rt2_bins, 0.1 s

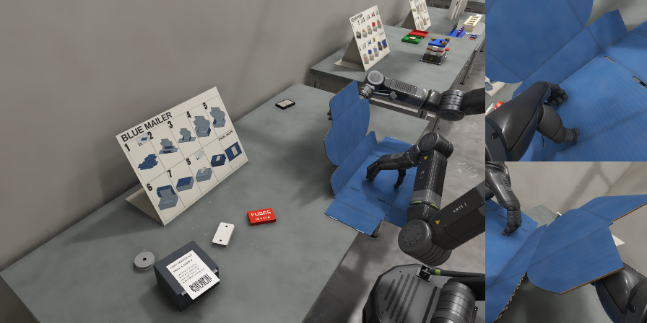R 565 -102 868, 6 42 -91, 12 90 42, 28, tips 53 105 74, 27 144 97, 4 153 102, -18 145 97, -40 123 85. L 351 28 797, 1 -1 -100, -100 -1 -1, 65, tips 15 -6 124, 21 -88 125, 4 -85 125, -12 -88 122, -27 -88 110. Base. Camera 198 1049 1550, 48 -64 -60, -79 -61 1

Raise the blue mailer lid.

0 124 131 132 128 128 131 176 128 128 128 128 128 128 128 128 128 128 128 128 128 128 128 128 128 128 128 128 128 72 128 128 128 128 128 128 128 128 128 128 128 128 128 128 128 128 128 128
